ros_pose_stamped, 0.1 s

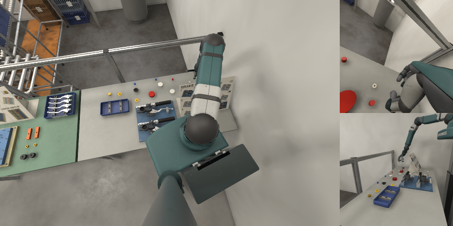R 556 -349 130, -8 5 -100, 80 -59 -9, 18, tips 17 24 106, 17 70 108, 6 43 74. Base. Head -25 68. Camera -8 149 1069, 34 -16 -93, -42 -91 0
pose: {position: {x: 0.5558, y: -0.3486, z: 0.1301}, orientation: {x: -0.892, y: -0.450, z: 0.022, w: 0.041}}
gripper: {position: 0.0175}
thumb: {thumb_x: 0.0172, thumb_y: 0.0240, thumb_z: 0.1064}
index: {index_x: 0.0170, index_y: 0.0696, index_z: 0.1077}
middle: {middle_x: 0.0061, middle_y: 0.0434, middle_z: 0.0741}
base: {forward: 0.0000, left: 0.0000, turn_left: 0.000}
head: {pan: -0.437, tilt: 1.188}

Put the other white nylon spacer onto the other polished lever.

pose: {position: {x: 0.5796, y: -0.3413, z: 0.0884}, orientation: {x: -0.885, y: -0.463, z: 0.022, w: 0.041}}
thumb: {thumb_x: 0.0172, thumb_y: 0.0238, thumb_z: 0.1064}
middle: {middle_x: 0.0061, middle_y: 0.0434, middle_z: 0.0742}
